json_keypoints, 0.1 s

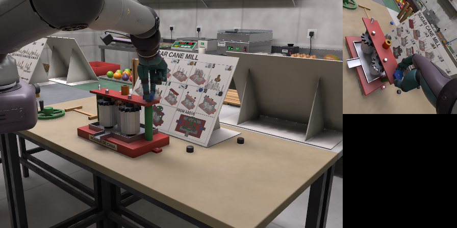R 472 10 169, 3 -2 -100, 62 79 0, 25, tips 15 26 124, 24 67 126, 6 66 125, -10 40 61, -21 40 55. Base. Camera 3 -839 391, 52 81 -28, 84 -54 1
{"arm": {"points": [468.2, 11.9, 288.9, 457.7, -8.1, 168.9, 485.7, 27.5, 169.1], "thumb": [14.9, 26.1, 123.9], "index": [24.2, 66.5, 125.8], "middle": [6.4, 66.4, 125.3], "ring": [-9.7, 40.1, 61.1], "little": [-20.8, 40.1, 55.1]}, "base": [0.0, 0.0, 0.000]}

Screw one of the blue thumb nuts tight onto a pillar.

{"arm": {"points": [468.8, 12.5, 289.3, 457.9, 1.6, 169.3, 484.2, 16.6, 169.4], "thumb": [17.7, 51.4, 115.1], "index": [21.4, 49.2, 120.5], "middle": [5.8, 50.3, 119.0], "ring": [-9.8, 40.0, 59.0], "little": [-20.8, 40.1, 53.1]}}
